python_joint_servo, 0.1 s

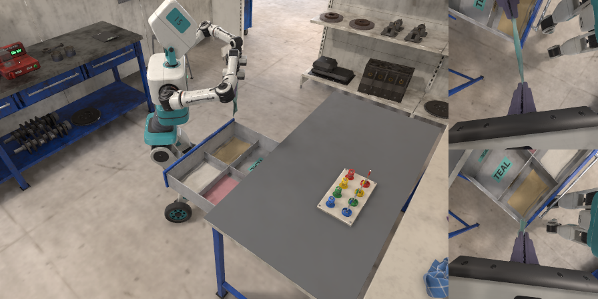R joints 103 17 -82 93 -77 100 0, 422 -29 1014, 0 0 -100, -98 20 0, 2. L joints 118 33 -104 95 113 -90 -42, 460 143 1013, 0 0 -100, -98 21 0, 2. Torso joints 319. Base. Camera 227 -1650 2052, 6 74 -67, 99 -10 -2
right.servo_j([1.798, 0.298, -1.438, 1.630, -1.339, 1.751, 0.003])
right.gripper.move(0.002)
left.servo_j([2.057, 0.568, -1.818, 1.664, 1.975, -1.564, -0.737])
left.gripper.move(0.002)
torso.move(0.319)
base.move(0.000, 0.000, 0.000)

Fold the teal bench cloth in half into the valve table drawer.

right.servo_j([1.799, 0.297, -1.439, 1.630, -1.338, 1.752, 0.005])
right.gripper.move(0.001)
left.servo_j([2.059, 0.571, -1.817, 1.669, 1.973, -1.562, -0.735])
left.gripper.move(0.001)
base.move(0.011, -0.001, -0.124)
